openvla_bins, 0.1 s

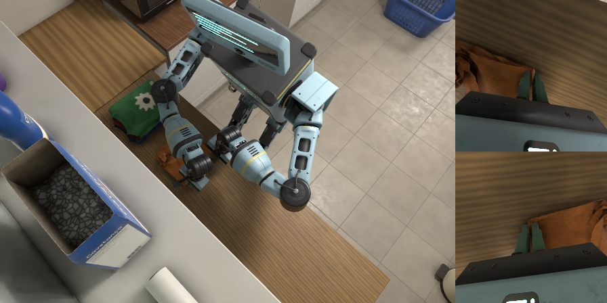R -156 132 1259, -29 39 87, -72 -69 7, 6. L -54 30 1304, -29 39 87, 72 69 -7, 7. Base. Camera 2134, 2 -39 -92

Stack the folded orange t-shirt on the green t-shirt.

127 125 122 128 128 128 10 127 124 123 128 128 128 9 128 128 128
